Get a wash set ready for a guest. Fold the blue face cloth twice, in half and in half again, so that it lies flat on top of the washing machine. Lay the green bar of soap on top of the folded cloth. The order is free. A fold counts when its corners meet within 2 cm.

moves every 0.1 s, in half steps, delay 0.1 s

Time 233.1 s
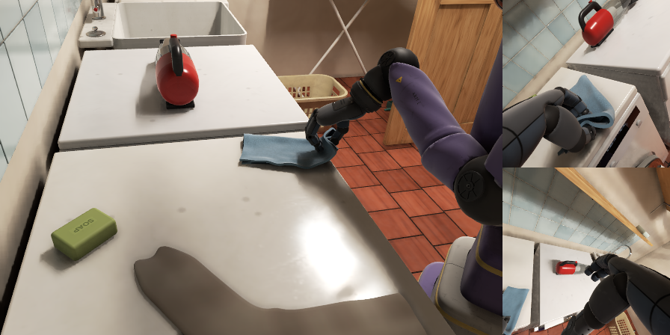C534 R541494455501600500415501552083t517489604i526592607m507592607e616464494 L541604431506600499600494496003t518466604i526448605m507448605e581574359

L440466501496502456500e415454528
L434472503498500462500i500504499e411446524
L436478503499500468500e423446519
L460486500499500482500t500496499e451464512
hold
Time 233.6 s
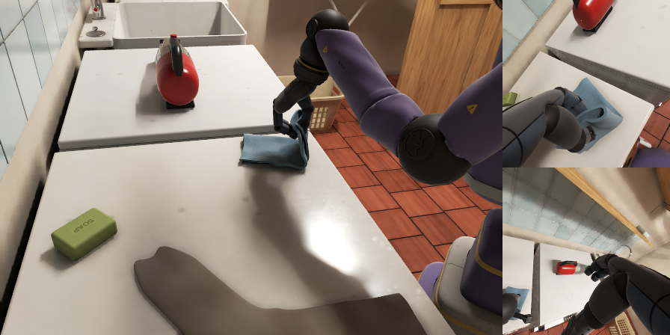C534 R541494455501600500415501552083t517489604i526592607m507592607e616464494 L526597431541591497591459496003t518467604i526448605m507448605e561563364

Lm500501500
L504498500
hold
Lt500495499i500504499
hold
hold
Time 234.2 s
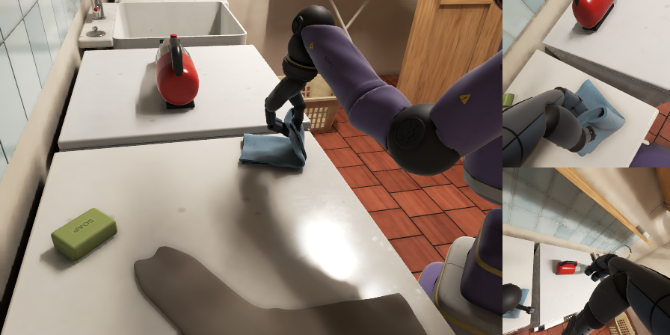C534 R541494455501600500415501552083t517489604i526592607m507592607e616464494 L525597431541591497591459496002t518467604i526449605m507449605e561563364

L474500501500500494500t500495498i500505499m500502500e474478505
L446504502503500488500e459460512
L434506501501498486500e463458522
L442510501501500488500t500494498
L452514502
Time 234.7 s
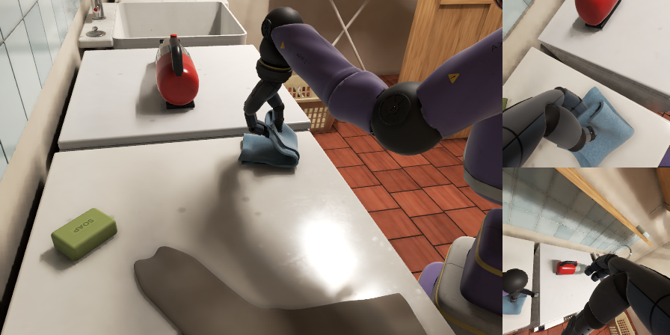C534 R541494455501600500415501552083t517489604i526592607m507592607e616464494 L513599432550587498587450496002t517467604i526449606m507449606e554555368

L462516500500500500500
L474520499i500505498
L486520499
L496510500
L500500500
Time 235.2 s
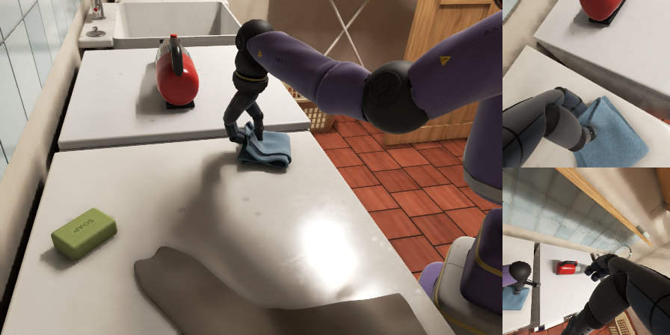C534 R541494455501600500415501552083t517489604i526592607m507592607e616464494 L506604432550587498586450496002t517467604i526449606m507449606e552552372

hold
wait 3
L500498500i500504498
L498498500t500504501i500495501m500493502
L496496500t499523503i500478503m500481503
L492494500t499536501i500469501m500469501
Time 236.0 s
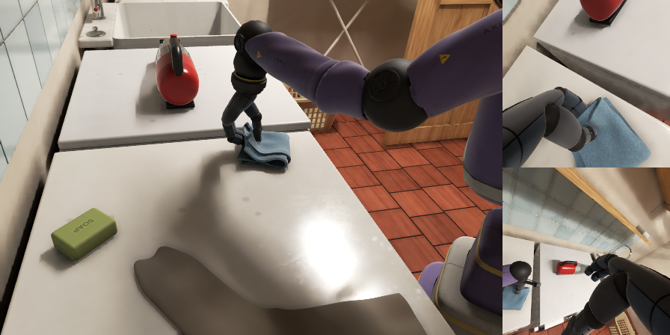C534 R541494455501600500415501552083t517489604i526592607m507592607e616464494 L506604432550587498587450496007t517469605i526446606m507446606e552551372

L488492499t500532500i500473499m500476500
L488490501i500482498m500483498
L486486499i500488498m500489498
L486480497i500491498m500491498
L482468489i500494499
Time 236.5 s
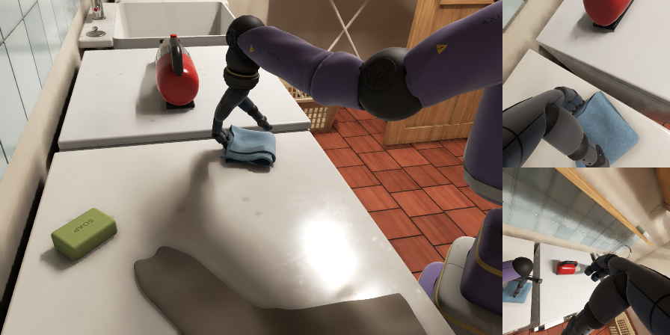C534 R541494455501600500415501552083t517489604i526592607m507592607e616464494 L502602432550587498587450496075t517505606i526414606m507414606e551549374

L475456479500502502500i500500501m500501500
L460454458496510506500i500503501m500503501
L447456440491518512500
L439462429487522517500
L439472425487526521500i500501500m500501500
